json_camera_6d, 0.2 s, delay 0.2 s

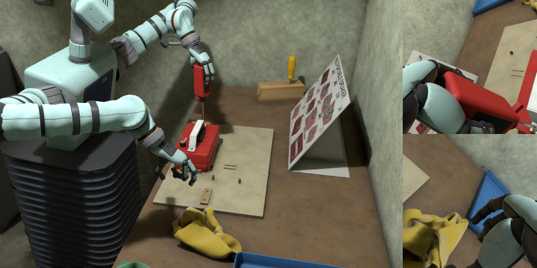R -60 116 987, 1 86 50, 95 15 -29, 42, tips 13 2 98, 13 76 99, 6 36 62. L 4 -181 1322, 8 84 53, -72 -32 62, 37, tips 13 -13 105, 20 -62 105, 6 -62 106. Base. Camera 769, -1 -86 -50
{"right": {"position": [-0.060, 0.116, 0.987], "rotation": [0.326, -0.481, 0.814, 0.945, 0.154, -0.288], "gripper": 0.042, "thumb": [0.013, 0.002, 0.098], "index": [0.013, 0.076, 0.099], "middle": [0.006, 0.036, 0.062]}, "left": {"position": [0.004, -0.181, 1.322], "rotation": [-0.693, 0.429, -0.579, -0.716, -0.321, 0.619], "gripper": 0.037, "thumb": [0.013, -0.013, 0.105], "index": [0.020, -0.062, 0.105], "middle": [0.006, -0.062, 0.106]}, "base": [0.000, 0.000, 0.000]}

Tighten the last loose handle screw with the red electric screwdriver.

{"right": {"position": [-0.059, 0.116, 0.987], "rotation": [0.326, -0.480, 0.814, 0.945, 0.154, -0.288], "gripper": 0.042, "thumb": [0.013, 0.002, 0.098], "index": [0.013, 0.076, 0.099], "middle": [0.006, 0.037, 0.062]}, "left": {"position": [0.005, -0.182, 1.322], "rotation": [-0.694, 0.429, -0.579, -0.716, -0.323, 0.619], "gripper": 0.022, "thumb": [0.014, -0.033, 0.101], "index": [0.019, -0.052, 0.103], "middle": [0.005, -0.052, 0.103]}, "base": [0.000, 0.000, 0.000]}
